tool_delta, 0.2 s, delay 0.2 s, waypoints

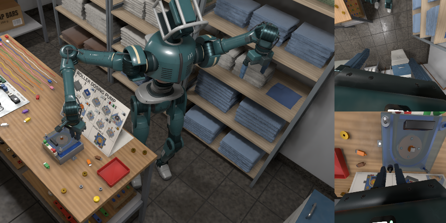R -317 1240 947, 0 100 1, -90 -1 43, 24. L 497 816 1064, 0 100 0, 91 0 41, 110. Base. Camera 2206, 9 72 69, 99 -12 0

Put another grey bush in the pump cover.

R522481465500500500499 L500500500 B500500500
